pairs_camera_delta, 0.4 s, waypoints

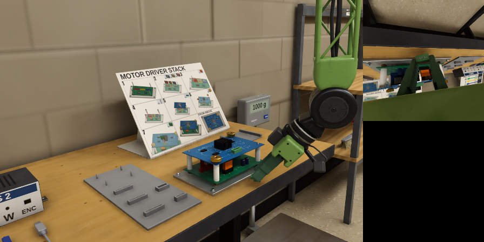R 184 136 741, -56 71 43, -35 26 -90, 27. Base. Camera 1157, -5 -96 -26

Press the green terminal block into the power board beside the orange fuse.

position x=-8 y=-59 z=-14 rotation rx=-0.3 ry=-10.5 rz=-7.7 grip=-25
